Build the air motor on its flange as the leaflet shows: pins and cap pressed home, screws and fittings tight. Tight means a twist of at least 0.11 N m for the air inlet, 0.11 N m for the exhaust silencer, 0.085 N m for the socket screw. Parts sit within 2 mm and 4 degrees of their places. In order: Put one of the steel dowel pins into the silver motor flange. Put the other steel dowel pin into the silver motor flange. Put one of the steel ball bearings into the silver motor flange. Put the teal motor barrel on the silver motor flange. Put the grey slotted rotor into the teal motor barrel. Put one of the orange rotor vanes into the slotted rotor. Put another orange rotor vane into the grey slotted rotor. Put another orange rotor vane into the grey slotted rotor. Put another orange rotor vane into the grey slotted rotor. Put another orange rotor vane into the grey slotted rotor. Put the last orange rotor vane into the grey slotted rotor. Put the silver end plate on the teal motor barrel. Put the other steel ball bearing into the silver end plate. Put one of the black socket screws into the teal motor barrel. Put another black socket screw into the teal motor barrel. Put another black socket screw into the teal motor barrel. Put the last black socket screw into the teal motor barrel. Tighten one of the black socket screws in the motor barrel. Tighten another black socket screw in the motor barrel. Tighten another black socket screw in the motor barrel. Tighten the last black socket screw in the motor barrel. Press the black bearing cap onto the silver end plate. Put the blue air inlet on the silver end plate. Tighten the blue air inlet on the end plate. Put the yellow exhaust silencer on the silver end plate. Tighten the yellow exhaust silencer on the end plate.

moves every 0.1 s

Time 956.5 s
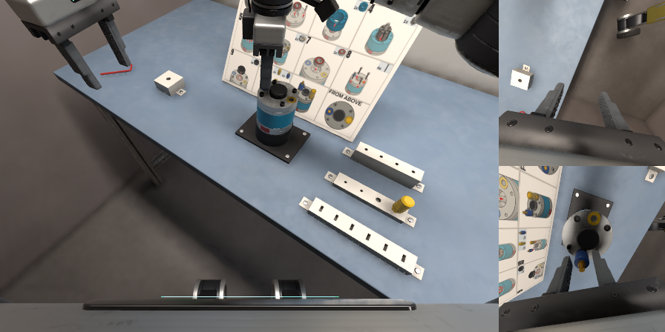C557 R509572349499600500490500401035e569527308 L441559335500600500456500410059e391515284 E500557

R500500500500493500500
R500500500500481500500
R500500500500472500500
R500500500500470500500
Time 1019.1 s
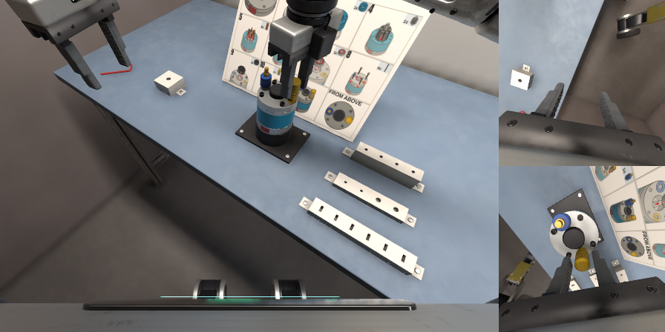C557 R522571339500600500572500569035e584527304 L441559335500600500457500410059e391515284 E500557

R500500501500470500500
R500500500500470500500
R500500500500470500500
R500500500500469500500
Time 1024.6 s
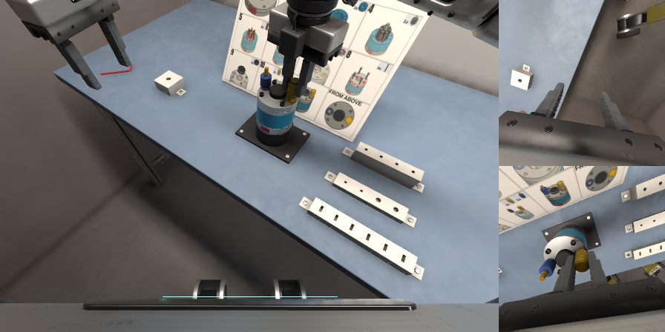C557 R522571339500600500568500427022e584528304 L441559335500600500456500410059e391515284 E500557

R500500500500539500500
R500500500500539500500
R500500500500539500500
R500500500500533500500
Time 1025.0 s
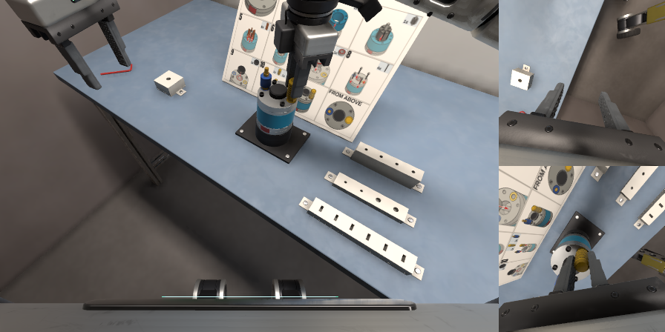C557 R522571339500600500517500401022e584529304 L441559335500600500456500410059e391515284 E500557

R500500500500518500500
hold
hold
R500500500500500500514
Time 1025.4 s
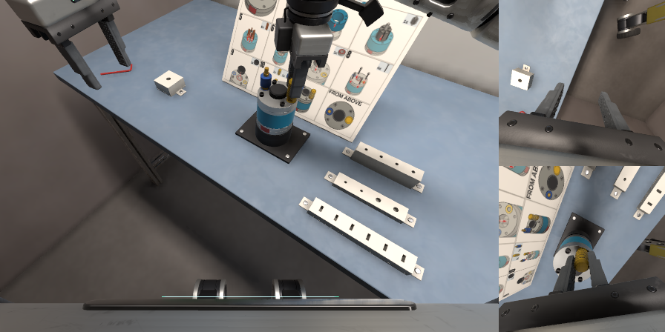C557 R522571339500600500507500400022e584529304 L441559335500600500457500410059e391515284 E500557

R500500500500500500513
hold
hold
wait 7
R500500500500495500500
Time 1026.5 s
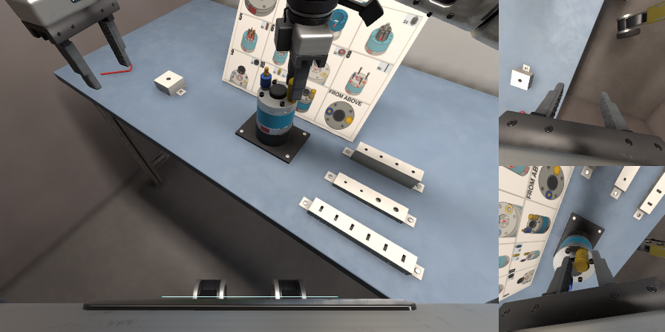C557 R522571339500600500508500400035e584529304 L441559335500600500457500410059e391515284 E500557

R500500500500483500500
R500500500500474500500
R500500500500470500500
R500500500500469500500
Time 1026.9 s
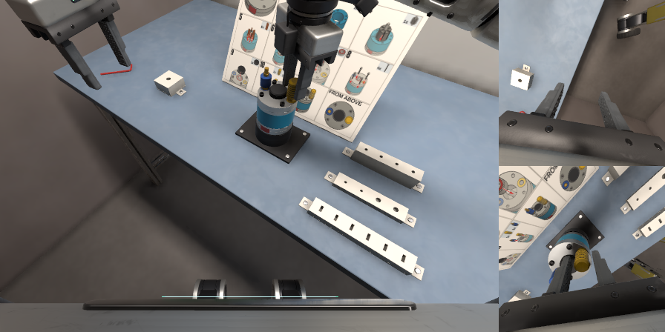C557 R522571339500600500546500411035e584529304 L441559335500600500456500410059e391515284 E500557

R500500500500470500500
R500500500500470500500
R500500500500470500500
R500500500500470500500
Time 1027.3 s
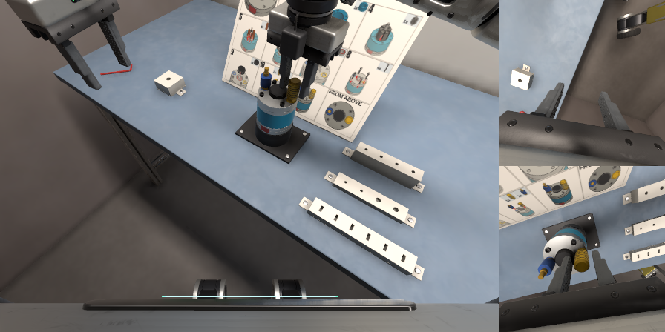C557 R522571339500600500581500441035e584529304 L441559335500600500456500410059e391515284 E500557

R500500500500469500500
R499500500500469500500
R499500500500470500500
R500500500500470500500
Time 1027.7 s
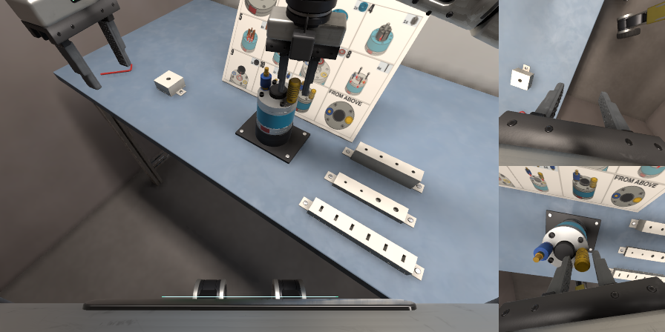C557 R522571339500600500599500483035e584528304 L441559335500600500457500410059e391515284 E500557

R501500500500469500500
R501500500500469500500
R500500500500470500500
R500500500500470500500
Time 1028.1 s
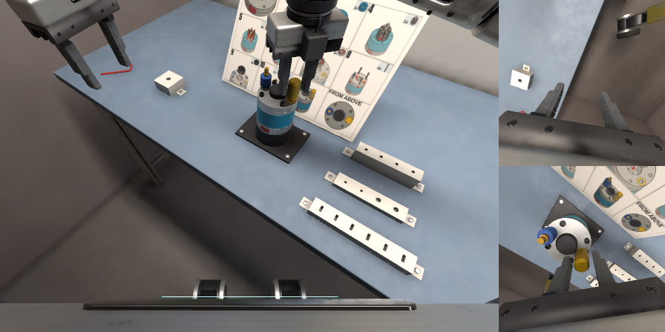C557 R522571339500600499596500530035e584528304 L441559335500600500457500410059e391515284 E500557

R500500500500470500500
R500500500500470500500
R500500500500469500500
R500500500500469500500
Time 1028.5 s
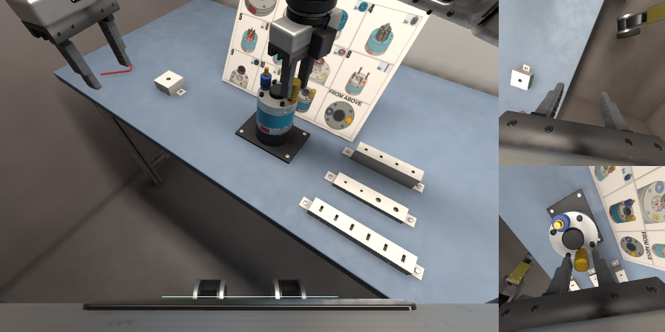C557 R522571339500600500572500570035e584528304 L441559335500600500457500410059e391515284 E500557

R500500500500470500500
R500500499500470500500
R500500499500470500500
R500500500500470500500
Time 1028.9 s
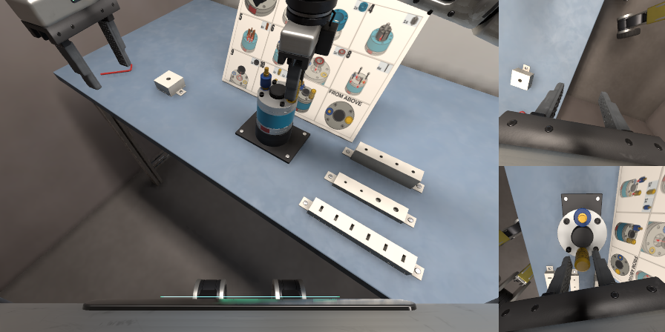C557 R522571339501600500534500594035e584528304 L441559335500600500457500410059e391515284 E500557

R500500501500469500500
R500500501500469500500
R499500500499475500500
R499500500499487500500
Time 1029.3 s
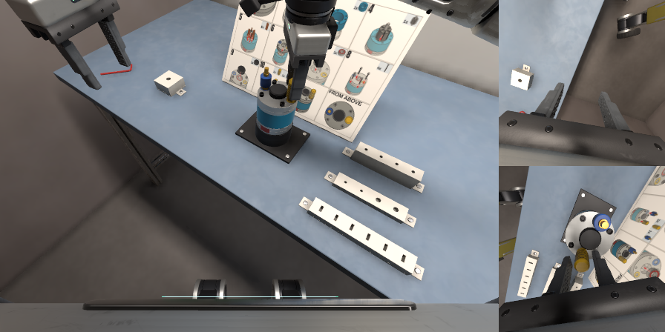C557 R522571339501600499494501600035e584528304 L441559335500600500457500410059e391515284 E500557

R500500500500496500500
hold
hold
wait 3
R500500500500500500495
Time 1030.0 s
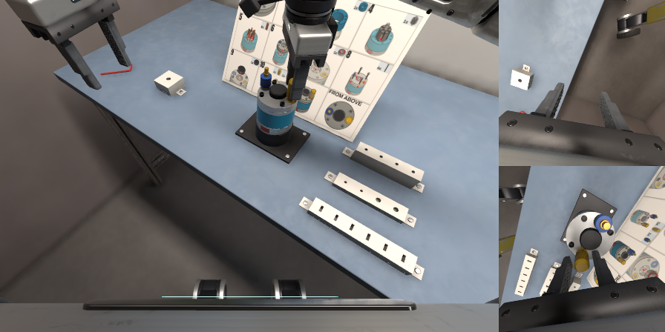C557 R522571339501600500493500600035e584528304 L441559335500600500457500410059e391515284 E500557

hold
R500500500500500500495
hold
R500500500500500500495
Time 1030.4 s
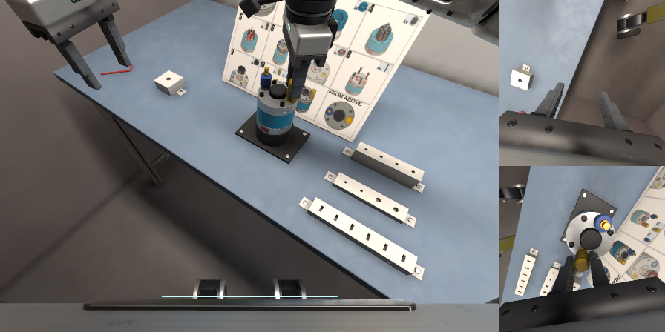C557 R522571339501600500493500600025e584528304 L441559335500600500457500410059e391515284 E500557

hold
R500500500500500500495
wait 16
R500500500500506500500
R500500500500522500500
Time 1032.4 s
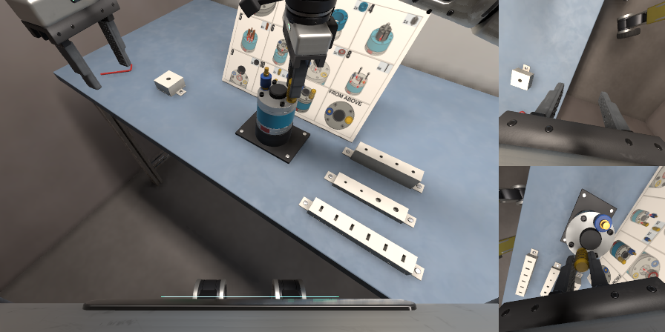C557 R522571339501600500496500600022e584528304 L441559335500600500457500410059e391515284 E500557

R500500500500534500500
R500500500500538500500
R500500500500539500500
R500500500500540500500
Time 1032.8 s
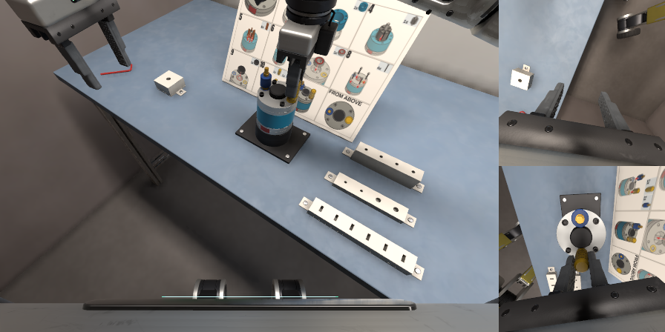C557 R522571339500600499549500587022e584528304 L441559335500600500457500410059e391515284 E500557

R500500500500540500500
R500500500500539500500
R500500500500539500500
R500500500500539500500
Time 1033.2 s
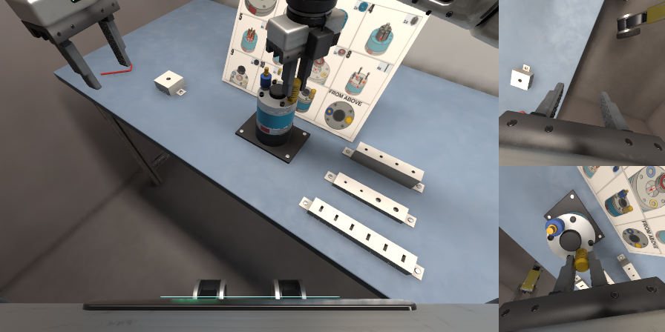C557 R522571339500600499590500544022e584528304 L441559335500600500457500410059e391515284 E500557

R500500500500539500500
R500500500500540500500
R500500500500540500500
R500500500500539500500
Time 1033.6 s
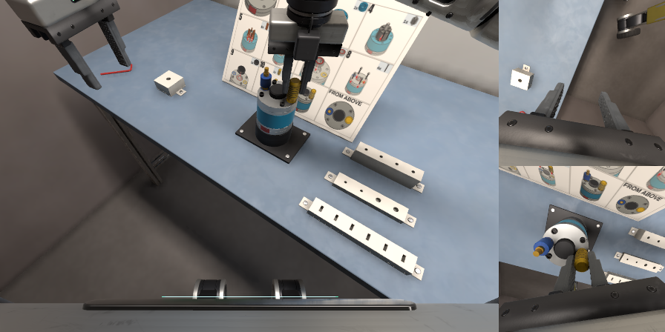C557 R522571339499600499599500485022e584529304 L441559335500600500457500410059e391515284 E500557

R500500500500539500500
R500500500500539500500
R500500500500539500500
R500500500500539500500
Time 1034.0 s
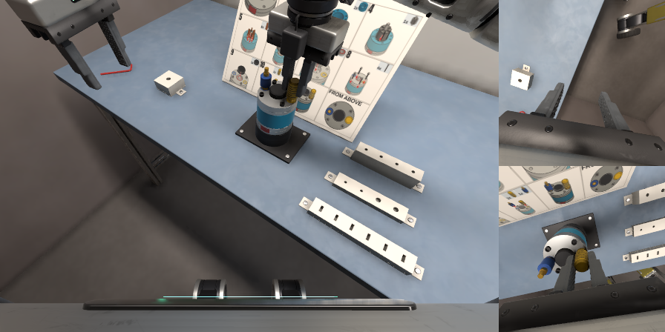C557 R522571339499600500574500433022e584529304 L441559335500600500456500410059e391515284 E500557

R500500500500540500500
R500500500500540500500
R500500500500539500500
R500500500500533500500
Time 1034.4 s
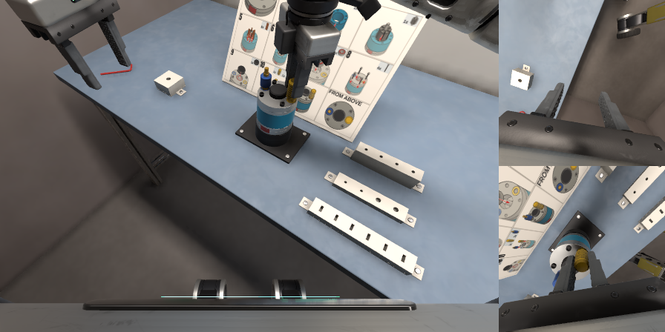C557 R522571339499600500523500403022e584530304 L441559335500600500457500410059e391515284 E500557

R500500500500518500500
hold
hold
R500500500500500500515
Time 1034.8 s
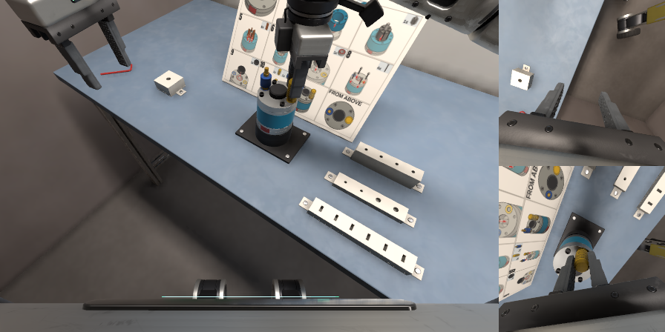C557 R522571339499600500507500400022e584530304 L441559335500600500456500410059e391515284 E500557

R500500500500500500513
hold
hold
hold
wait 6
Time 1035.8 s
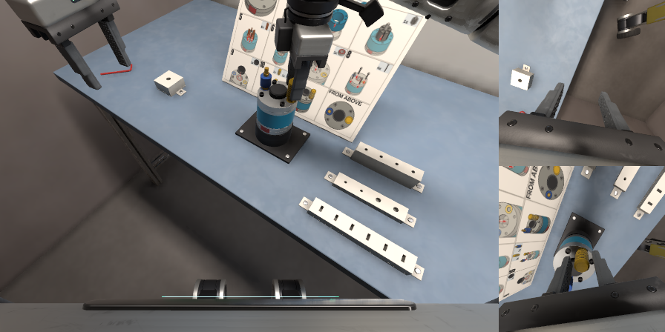C557 R522571339499600500507500400035e584530304 L441559335500600500456500410059e391515284 E500557

R500500500500495500500
R500500500500483500500
R500500500500474500500
R500500500500470500500
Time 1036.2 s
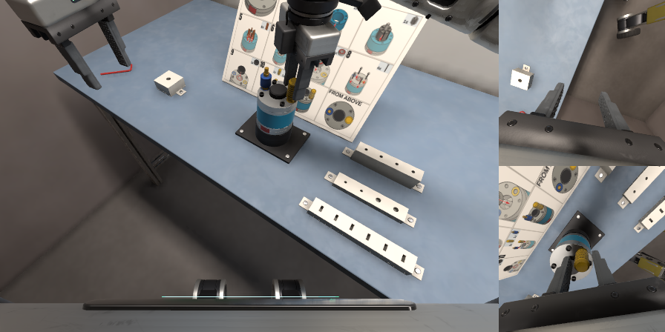C557 R522571339499600500535500406035e584530304 L441559335500600500456500410059e391515284 E500557

R500500500500469500500
R500500500500470500500
R500500500500470500500
R500500500500470500500
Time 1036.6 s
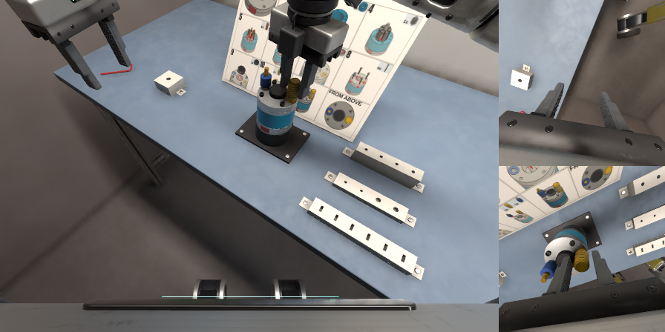C557 R522571339499600500573500432035e584529304 L441559335500600500456500410059e391515284 E500557

R499500500500469500500
R499500500500469500500
R500500500500470500500
R501500500500470500500
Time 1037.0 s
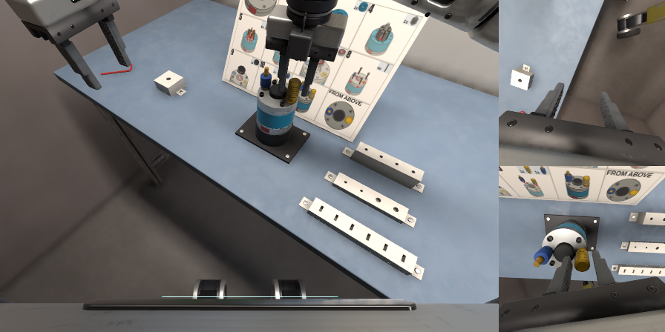C557 R522571339499600499596500472035e584529304 L441559335500600500456500410059e391515284 E500557

R501500500500470500500
R500500500500470500500
R500500500500469500500
R500500500500469500500
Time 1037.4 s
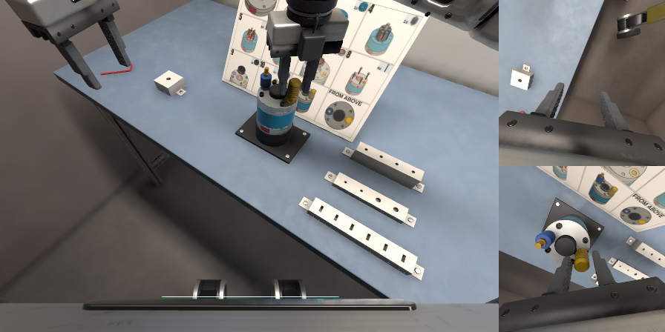C557 R522571339500600499598500518035e584529304 L441559335500600500457500410059e391515284 E500557

R500500500500470500500
R500500500500470500500
R500500500500470500500
R500500500500469500500
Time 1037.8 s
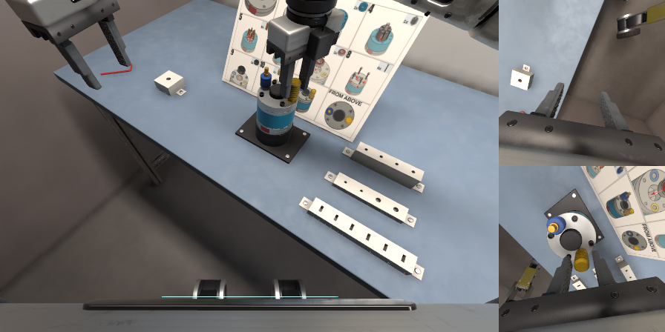C557 R522571339500600499580500560035e584529304 L441559335500600500457500410059e391515284 E500557

R500500500500469500500
R499500500500470501500
R499500500500470501500
R500500500500470500500
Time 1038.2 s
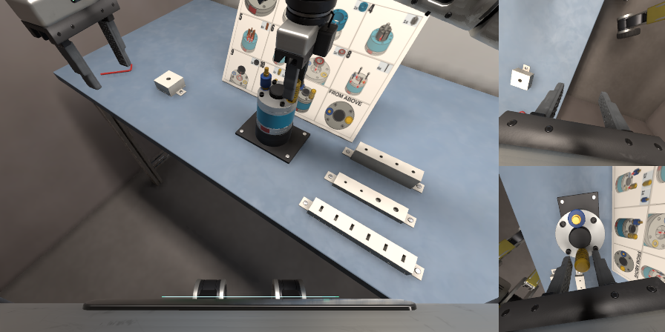C557 R522571339500600499544501590035e584529304 L441559335500600500456500410059e391515284 E500557

R501500500500470500500
R500500500500469500500
R500500500500469500500
R500500500500475500500
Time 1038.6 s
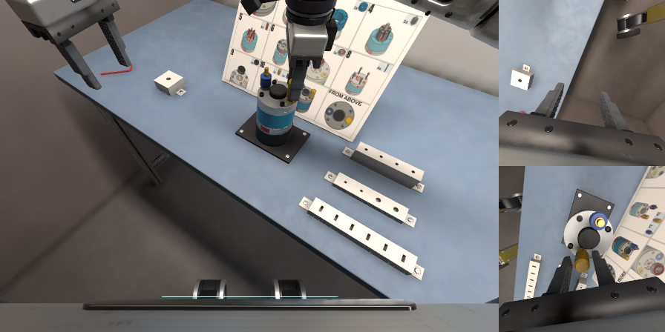C557 R522571339501600499500501600035e584528304 L441559335500600500457500410059e391515284 E500557

R500500500500487500500
R500500500500496500500
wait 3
R501500500
hold
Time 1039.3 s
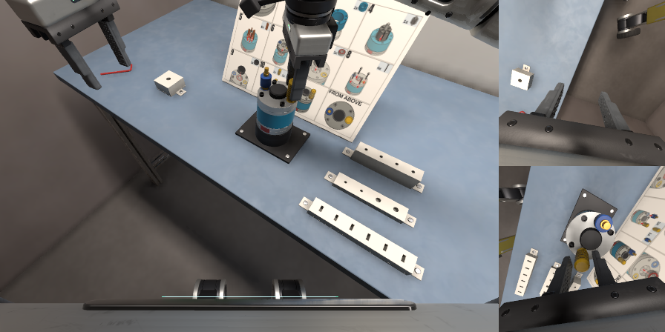C557 R522571339501600499493501600035e584528304 L441559335500600500457500410059e391515284 E500557

hold
hold
R500500500500500500495
hold
R500500500500500500495
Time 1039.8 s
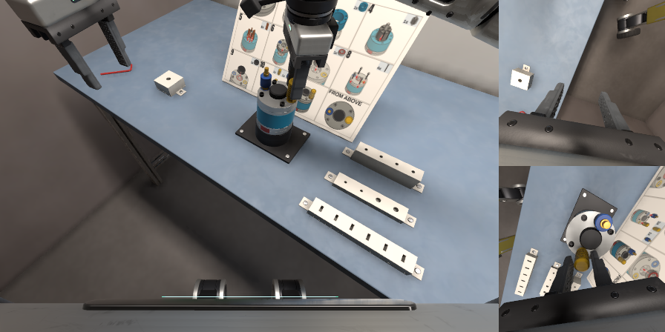C557 R522571339501600499493501600030e584528304 L441559335500600500457500410059e391515284 E500557

hold
R500500500500500500495
hold
R500500500500500500495
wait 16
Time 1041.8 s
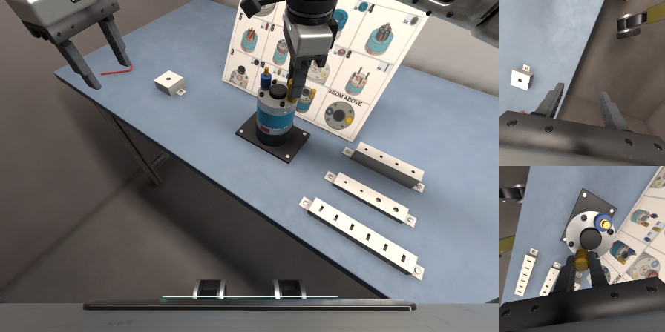C557 R522571339501600500493501600022e584528304 L441559335500600500457500410059e391515284 E500557

R500500500500506500500
R500500499500521500500
R500500499500534500500
R500500499500539500500
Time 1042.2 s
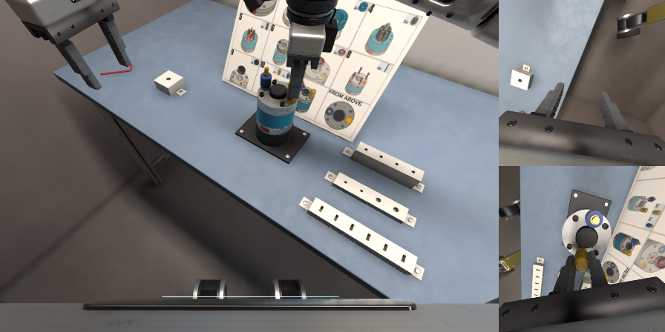C557 R522571339500600499522500598022e584528304 L441559335500600500457500410059e391515284 E500557

R500500500500540500500
R499500500500539500500
R499500500500539500500
R499500500500539500500
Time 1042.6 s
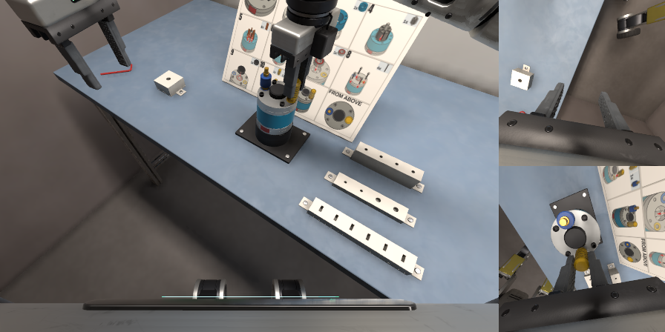C557 R522571339500600499573501568022e584529304 L441559335500600500456500410059e391515284 E500557

R500500500500539500500
R500500500500539500500
R500500500500540500500
R499500500500540500500
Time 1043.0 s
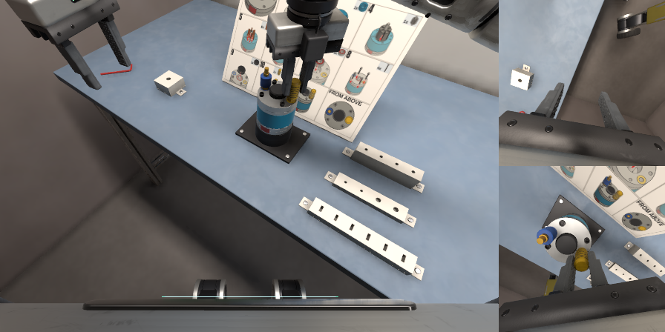C557 R522571339500600499599501515022e584529304 L441559335500600500456500410059e391515284 E500557

R499500500500539500500
R499500500500539500500
R500500500500539500500
R500500500500539500500
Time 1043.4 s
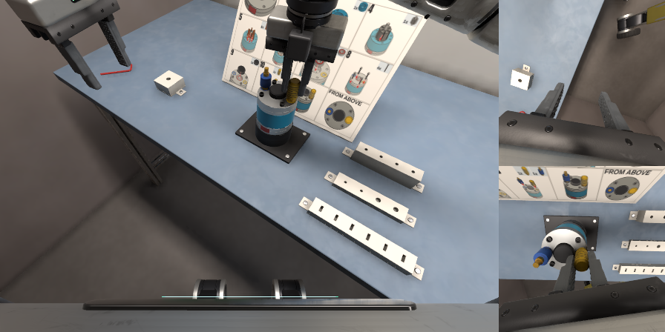C557 R522571339499600500590500457022e584530304 L441559335500600500457500410059e391515284 E500557

R500500500500540500500
R500500500500540500500
R500500500500539500500
R500500500500539500500
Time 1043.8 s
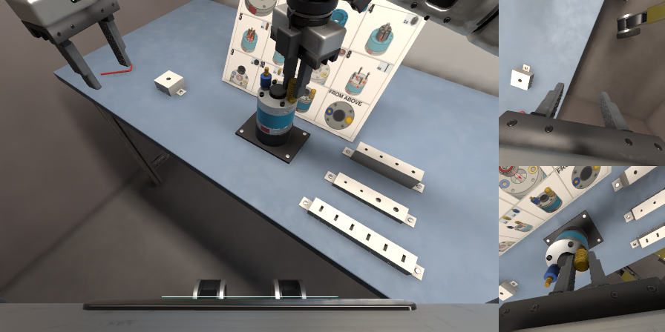C557 R522571339499600500550501414022e584530304 L441559335500600500457500410059e391515284 E500557

R500500500500539500500
R500500500500533500500
R500500500500518500500
hold
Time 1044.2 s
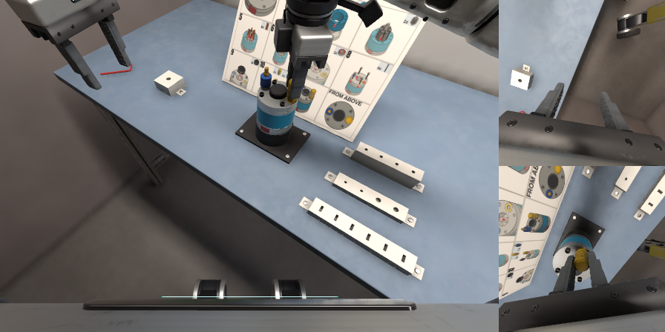C557 R522571339499600501507501400022e584531304 L441559335500600500457500410059e391515284 E500557

hold
R500500500500500500515
R500500500500500500513
hold
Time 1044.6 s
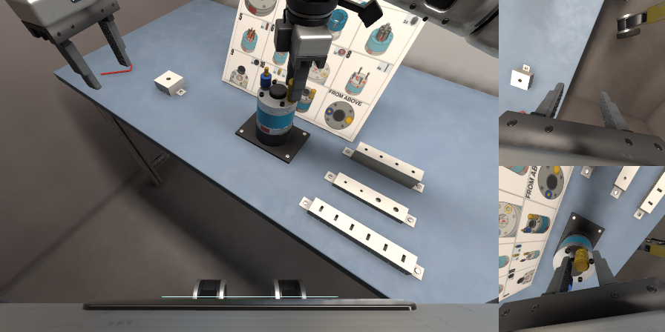C557 R522571339499600501507501400035e584531304 L441559335500600500456500410059e391515284 E500557

hold
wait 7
R500500500500495500500
R500500500500483500500
R500500500500474500500
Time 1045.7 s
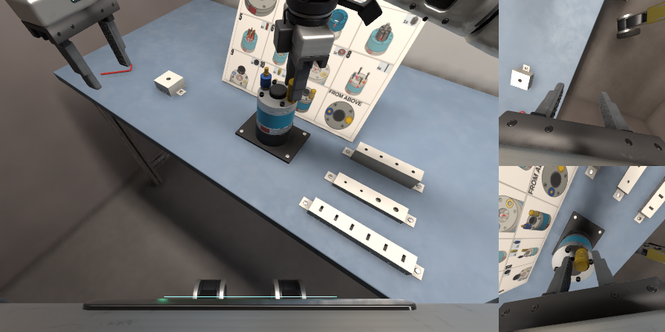C557 R522572339499600500519501402035e584531304 L441559335500600500457500410059e391515284 E500557

R501500500500470500500
R501500500500469500500
R500500500500470500500
R500500500500470500500
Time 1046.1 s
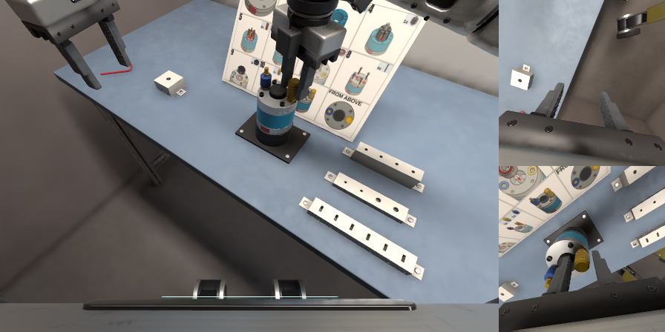C557 R522572339499600500560501420035e584530304 L441559335500600500456500410059e391515284 E500557

R500500500500469500500
R500500500500470500500
R500500500500470500500
R500500500500469500500
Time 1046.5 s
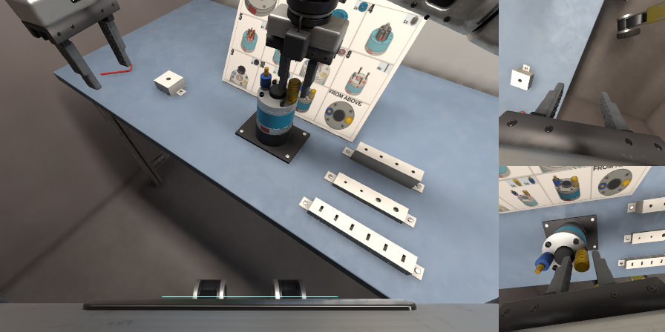C557 R522572339499600500590501456035e584530304 L441559335500600500457500410059e391515284 E500557

R500500500500469500500
R500500500500470500500
R500500500500470500500
R500500500500470500500
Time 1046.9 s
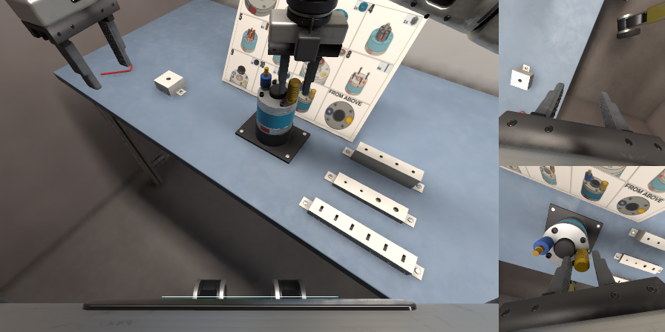C557 R522572339499600499600501501035e584530304 L441559335500600500456500410059e391515284 E500557

R500500500500470500500
R500500500500469500500
R500500500500469500500
R500500500500470500500
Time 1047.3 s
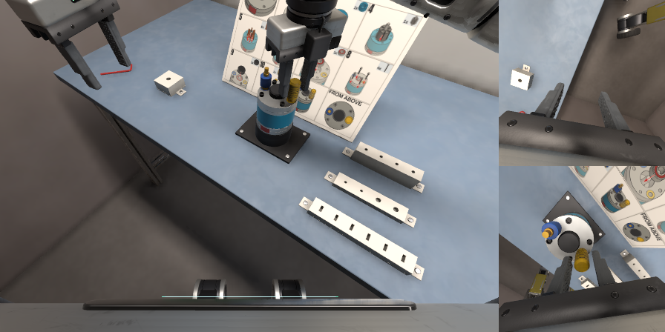C557 R522571339500600499589501546035e584529304 L441559335500600500457500410059e391515284 E500557

R500500500500470500500
R500500500500470500500
R500500500500470500500
R500500500500469500500
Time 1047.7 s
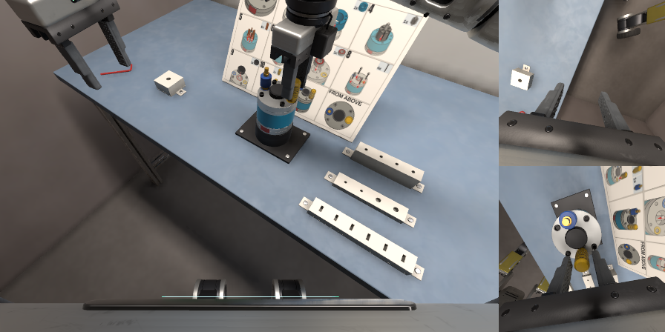C557 R522572339500600499559501580035e584529304 L441559335500600500457500410059e391515284 E500557

R500500500500469500500
R500500500500470500500
R501500500500470500500
R501500500500470500500
